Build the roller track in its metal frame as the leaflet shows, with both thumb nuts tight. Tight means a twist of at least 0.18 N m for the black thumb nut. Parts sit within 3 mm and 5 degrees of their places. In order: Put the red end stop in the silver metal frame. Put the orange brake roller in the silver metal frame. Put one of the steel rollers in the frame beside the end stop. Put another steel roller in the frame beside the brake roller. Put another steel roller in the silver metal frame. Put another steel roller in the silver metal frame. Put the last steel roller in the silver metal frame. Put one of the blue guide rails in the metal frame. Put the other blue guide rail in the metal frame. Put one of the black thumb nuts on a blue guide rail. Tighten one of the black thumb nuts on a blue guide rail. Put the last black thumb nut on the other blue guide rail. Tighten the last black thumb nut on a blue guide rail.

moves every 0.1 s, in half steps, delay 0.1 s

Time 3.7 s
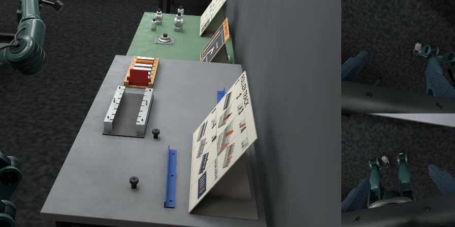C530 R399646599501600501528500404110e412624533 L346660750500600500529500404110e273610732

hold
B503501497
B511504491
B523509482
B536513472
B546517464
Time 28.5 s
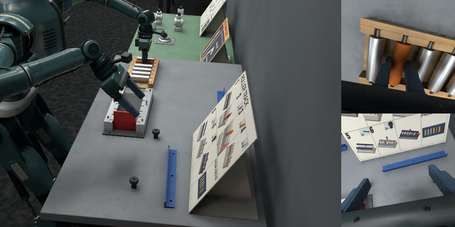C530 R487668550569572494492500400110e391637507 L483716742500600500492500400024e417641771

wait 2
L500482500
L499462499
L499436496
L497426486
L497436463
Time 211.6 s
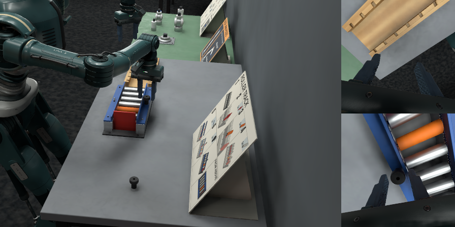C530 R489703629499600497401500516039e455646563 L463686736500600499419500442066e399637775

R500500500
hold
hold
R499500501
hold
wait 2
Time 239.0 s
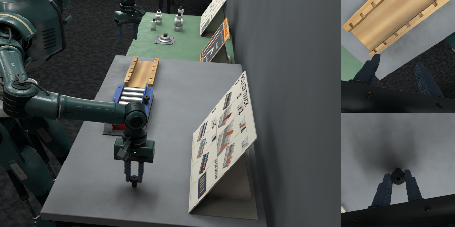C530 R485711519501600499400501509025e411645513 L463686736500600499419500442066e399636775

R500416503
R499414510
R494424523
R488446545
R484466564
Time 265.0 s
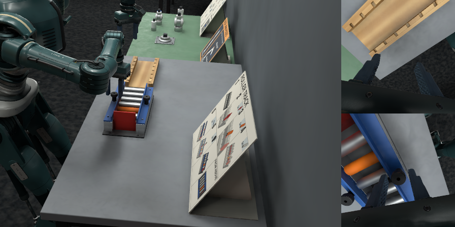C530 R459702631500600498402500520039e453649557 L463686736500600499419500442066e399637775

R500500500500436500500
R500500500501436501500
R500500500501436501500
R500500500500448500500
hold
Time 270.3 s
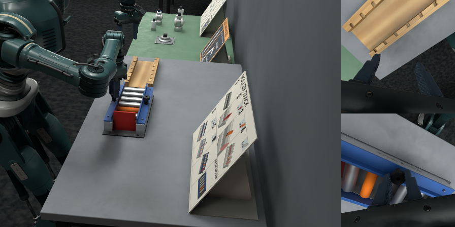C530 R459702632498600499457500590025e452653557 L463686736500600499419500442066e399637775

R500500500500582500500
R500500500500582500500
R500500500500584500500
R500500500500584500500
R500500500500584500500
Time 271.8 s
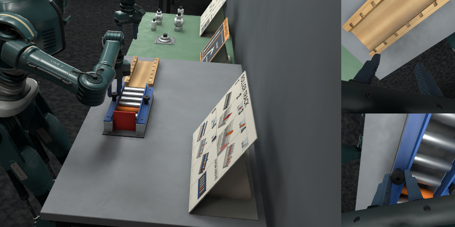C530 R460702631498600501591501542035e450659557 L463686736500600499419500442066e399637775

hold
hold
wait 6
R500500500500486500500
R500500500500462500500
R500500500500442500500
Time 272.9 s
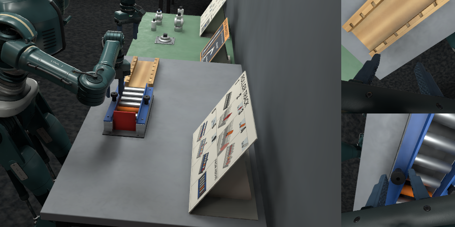C530 R459702631498600501585501553039e451659557 L463686736500600499419500442066e399637775

R500500500500436500500
R500500500500436500500
R500500500500436500500
R500500500500436500500
R500500500500436500500
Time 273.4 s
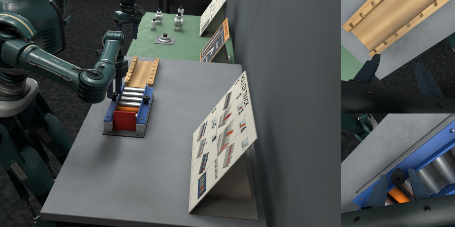C530 R459702632498600500542501591039e451656557 L463686736500600499419500442066e399637775

R500500500501436501500
R500500500501434501500
R500500500500436500500
R500500500500436500500
R500500500500436500500
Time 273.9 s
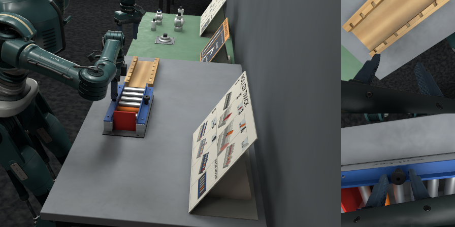C530 R459702632498600499485501599039e452654557 L463686736500600499419500442066e399637775

R500500500500436500500
R500500500500436500500
R500500500500436500500
R500500500501436501500
R500498500501436501500
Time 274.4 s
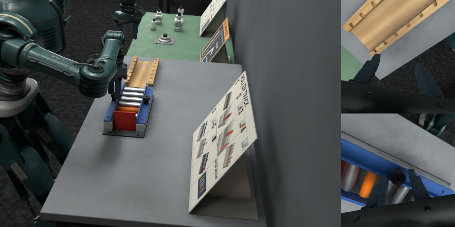C530 R459702632498600498433500574039e452652557 L463686736500600499419500442066e399637775

R501498499500436500500
R500500500500436500500
R500502500500436500500
R500500500500436500500
R500500500500434500500
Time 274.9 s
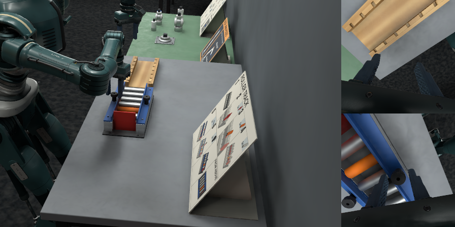C530 R459702631500600497403500526039e453650557 L463686736500600499419500442066e399637775

R500500500501434501500
R500500500501436501500
R500500500500436500500
R500500500500436500500
R500500500500450500500
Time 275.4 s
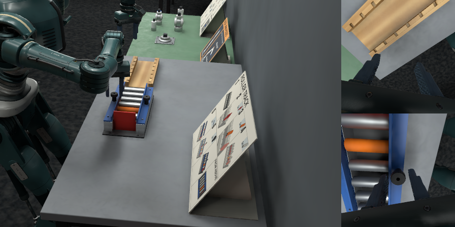C530 R458702631501600498405500468039e453648557 L463686736500600499419500442066e399637775

R500500500500474500500
hold
hold
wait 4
R500500500500500500496
hold
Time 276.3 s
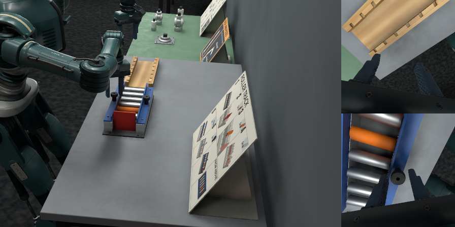C530 R458702631501600498410500457037e453648557 L463686736500600499419500442066e399637775

R500500500500500500496
R500500500500500500496
R500500500500500500496
R500500500500500500496
R500500500500500500496
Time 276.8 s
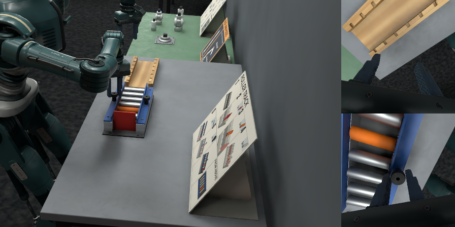C530 R458702631501600498410500457027e453648557 L463686736500600499419500442066e399637775

R500500500500500500496
R499500499500500500496
hold
R500500500500500500496
hold
R500500500500500500505
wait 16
R499500499500518500500
R500500500500550500500
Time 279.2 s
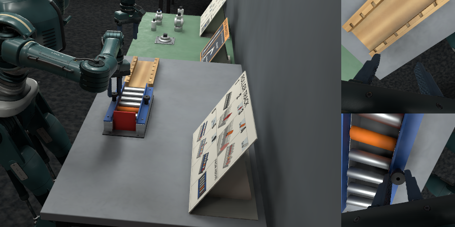C530 R458702631501600498408500461025e453648557 L463686736500600499419500442066e399637775

R500500500500574500500
R500500500500582500500
R500500500500584500500
R500500500500584500500
R499500499500584500500
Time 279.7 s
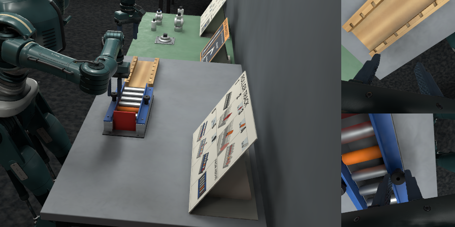C530 R459702631499600498403500524025e452651557 L463686736500600499419500442066e399637775

R499500499500582500500
R500500500499582499500
R500500500499582499500
R499500499500584500500
R499500499500584500500
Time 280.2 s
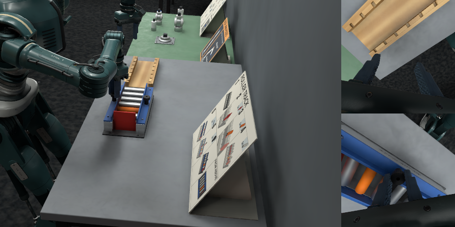C530 R459702632498600499445500583025e452653557 L463686736500600499419500442066e399637775

R499500499500582500500
R500500500499582501500
R500500500499584501500
R500500500500584500500
R500500500499584499500
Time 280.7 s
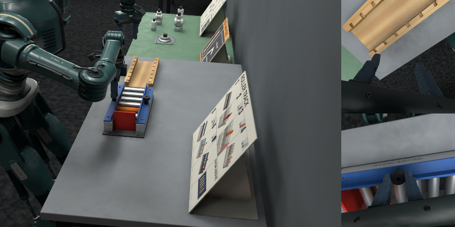C530 R459702632497600500516500599025e451656557 L463686736500600499419500442066e399637775

R500500500499582499500
R500500500500582500500
R500500500500584500500
R500500500500584500500
R500500500500566500500
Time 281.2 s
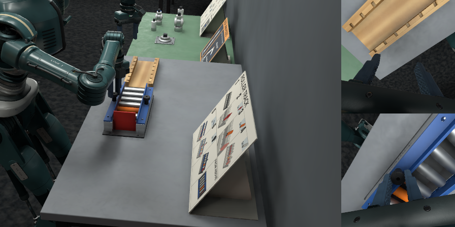C530 R460702631499600501583500555025e450660557 L463686736500600499419500442066e399637775

R500500500500534500500
hold
hold
R500500500500500500515
R500500500500500500514
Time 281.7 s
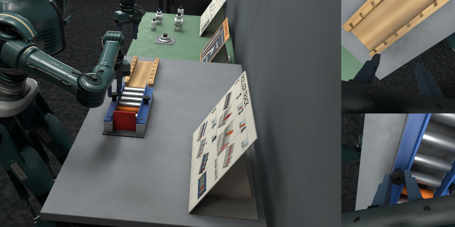C530 R460702631499600502591500542025e450660557 L463686736500600499419500442066e399637775

hold
hold
hold
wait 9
R500500500500486500500
R500500500500462500500
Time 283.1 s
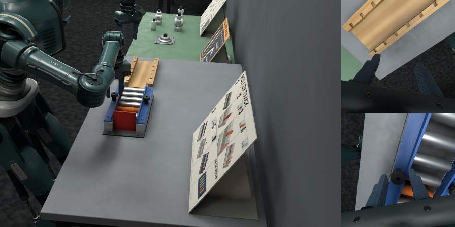C530 R460702631499600502590500543039e450660557 L463686736500600499419500442066e399637775

R500500500500442500500
R500500500500436500500
R500500500500436500500
R500500500500436500500
R500500500500436500500
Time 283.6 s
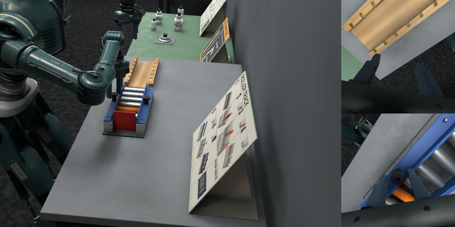C530 R459702632498600501553501585039e451658557 L463686736500600499419500442066e399637775

R500500500500434500500
R500500500501436501500
R500500500501436501500
R501500499500436500500
R500500500500436500500
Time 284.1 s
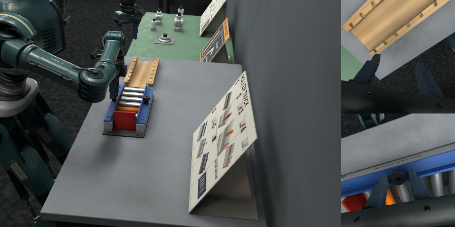C530 R459702632497600500503500600039e451655557 L463686736500600499419500442066e399637775

R500500500500436500500
R500500500500436500500
R500500500500436500500
R500500500500434500500
R500500500500434500500
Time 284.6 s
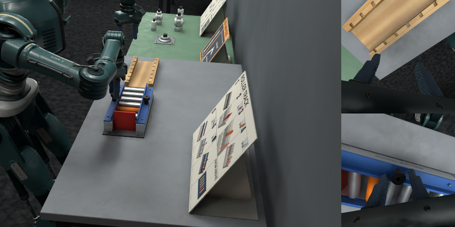C530 R459702632498600498448500585039e452653557 L463686736500600499419500442066e399637775

R500500500501436501500
R500500500501436501500
R500500497500436500500
R499500499500436500500
R500500500500436500500
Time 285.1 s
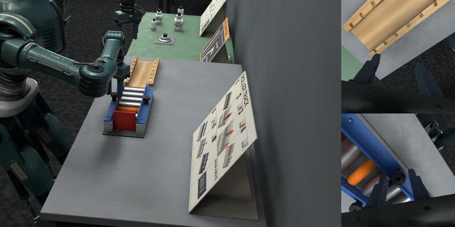C530 R459702631499600498409500542039e452651557 L463686736500600499419500442066e399637775

R500500500500436500500
R500500500500436500500
R500500500501436501500
R501500501501436501500
R501500501500436500500
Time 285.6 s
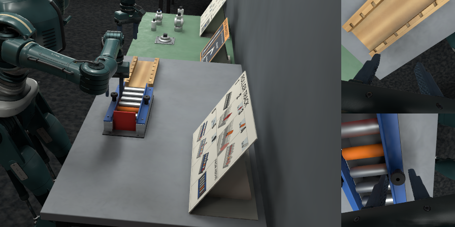C530 R458702631500600498401499485039e453649557 L463686736500600499419500442066e399637775

R500500500500450500500
R500500500500474500500
hold
hold
hold
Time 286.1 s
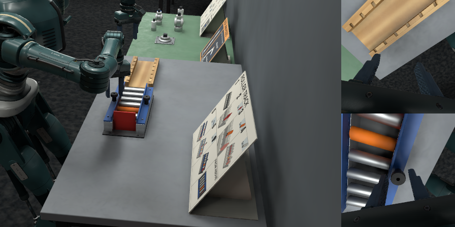C530 R459702631500600498409499458039e453649557 L463686736500600499419500442066e399637775

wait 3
R499500499500500500496
hold
R500500500500500500496
hold
R500500500500500500496
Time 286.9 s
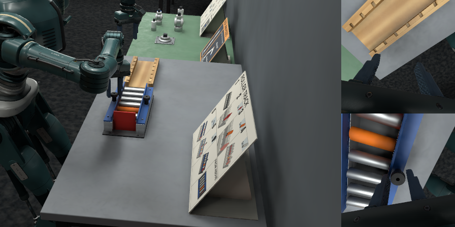C530 R458702631500600498409499458032e453649557 L463686736500600499419500442066e399637775

hold
R500500500500500500496
hold
R500500500500500500496
hold
R500500500500500500496
hold
R500500500500500500505
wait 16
R500500500500518500500
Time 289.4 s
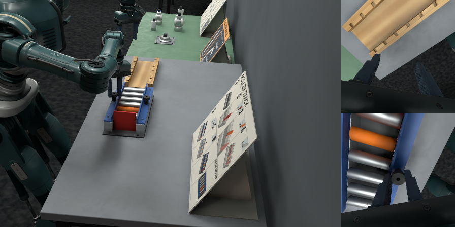C530 R459702631501600498409500458025e453649557 L463686736500600499419500442066e399637775

R500500500500550500500
R500500500500574500500
R500500500500582500500
R500500500500584500500
R500500500500584500500
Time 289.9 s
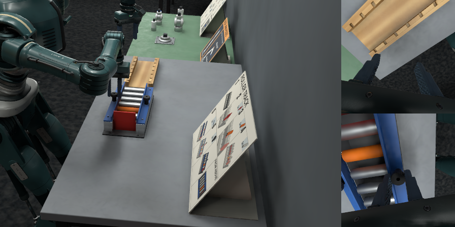C530 R459702631499600498401500516025e452651557 L463686736500600499419500442066e399637775

R500500500500584500500
R500500500500582500500
R500500500499582499500
R500500500499584499500
R500500500500584500500
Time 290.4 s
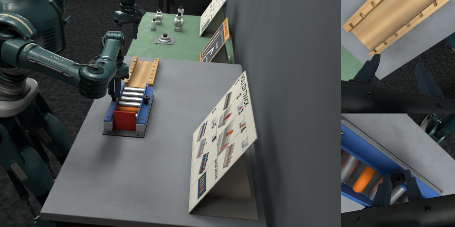C530 R459702632498600499439500579025e452653557 L463686736500600499419500442066e399637775

R500500500500584500500
R500500500500584500500
R500500500500584500500
R500500500500584500500
R500500500500582500500
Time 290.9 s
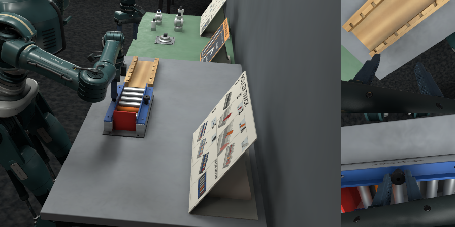C530 R459702632498600500509500600025e451656557 L463686736500600499419500442066e399637775

R500500500500582500500
R500500500500584500500
R500500500499584501500
R500500500499582501500
R500500500500582500500
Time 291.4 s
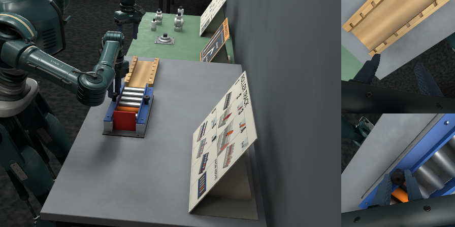C530 R459702631498600502574500567025e450660557 L463686736500600499419500442066e399637775

R500500500500566500500
R500500500500534500500
hold
hold
R500500500500500500515
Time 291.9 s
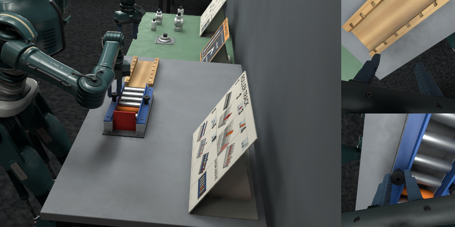C530 R459702631499600502591500542025e450661557 L463686736500600499419500442066e399637775

R500500500500500500514
hold
hold
hold
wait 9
R500500500500486500500
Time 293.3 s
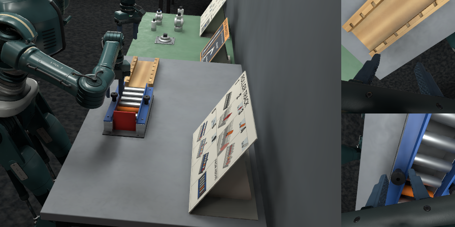C530 R459702631499600502591500542039e450661557 L463686736500600499419500442066e399637775

R500500500500462500500
R500500500500442500500
R500500500500436500500
R501500499500436500500
R501500499500436500500
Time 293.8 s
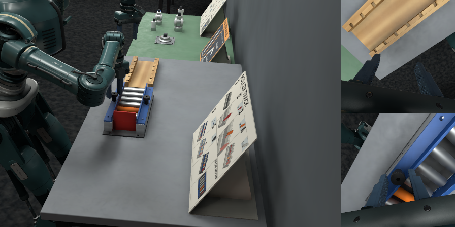C530 R459702632498600501562500578039e450659557 L463686736500600499419500442066e399637775

R500500500500436500500
R500500500500436500500
R499500499500434500500
R499500499500434500500
R500500500501436501500
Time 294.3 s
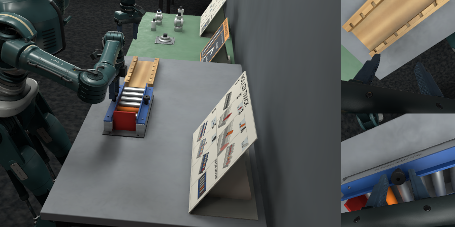C530 R459702632497600500509500600039e451656557 L463686736500600499419500442066e399637775

R501500501501436501500
R500500500500436500500
R500500500500436500500
R500500500500436500500
R500500500500436500500
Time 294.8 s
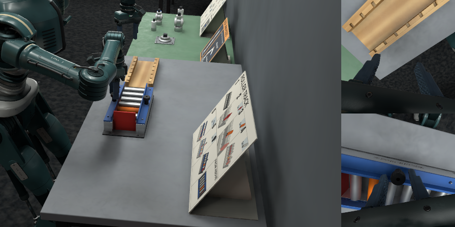C530 R459702632497600499453500588039e452654557 L463686736500600499419500442066e399637775

R500500500500436500500
R500500500500436500500
R500500500500436500500
R500500500501434501500
R500498500501436501500
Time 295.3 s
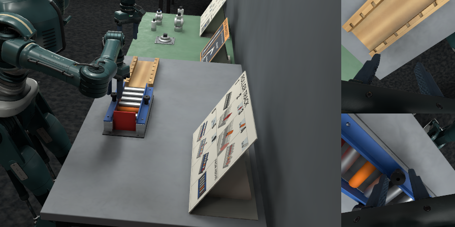C530 R459702632498600497412500547039e452652557 L463686736500600499419500442066e399637775

R499500499500436500500
R499500499500436500500
R500500500500436500500
R501500501500436500500
R501500501500436500500
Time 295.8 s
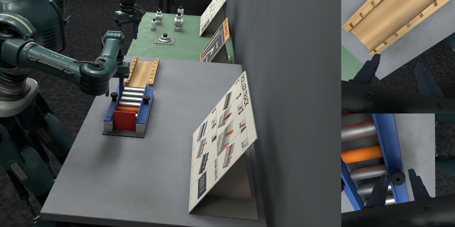C530 R458702631500600497400500491039e453650557 L463686736500600499419500442066e399637775

R500500500501436501500
R500500500501450501500
R500500500500474500500
hold
hold
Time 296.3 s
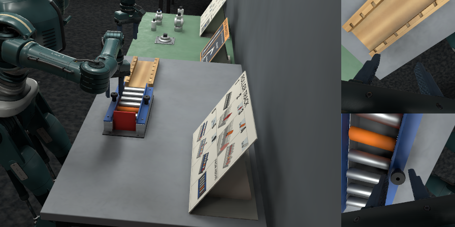C530 R458702631501600497409499458039e453649557 L463686736500600499419500442066e399637775

R501500499
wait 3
R500500500500500500496
hold
R500500500500500500496
hold
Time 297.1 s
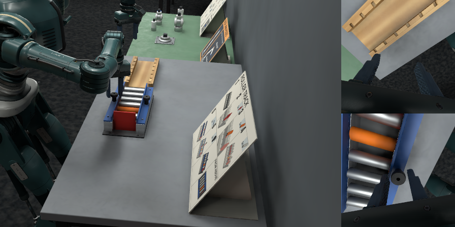C530 R459702631501600497409499458032e453649557 L463686736500600499419500442066e399637775

R500500500500500500496
hold
R500500500500500500496
hold
R500500500500500500496
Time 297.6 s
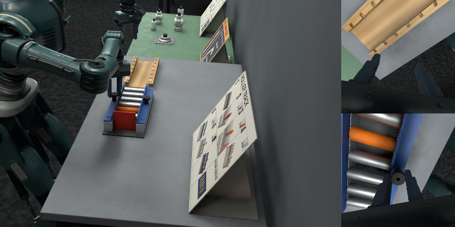C530 R459702631501600497409499458025e453649557 L463686736500600499419500442066e399637775

hold
R500500500500500500496
hold
R500500500500500500505
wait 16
R500500500500518500500
R500500500500550500500
R500500500500574500500
R500500500500582500500
R500500500500584500500
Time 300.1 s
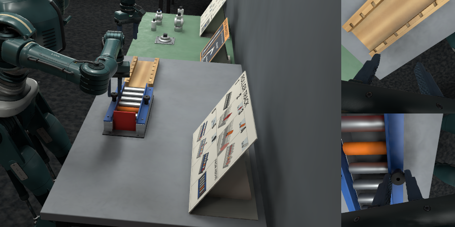C530 R459702631499600497400499502025e452651557 L463686736500600499419500442066e399637775

R500500500500584500500
R500500500500584500500
R500500500499584499500
R500500500499584499500
R500500500500582500500
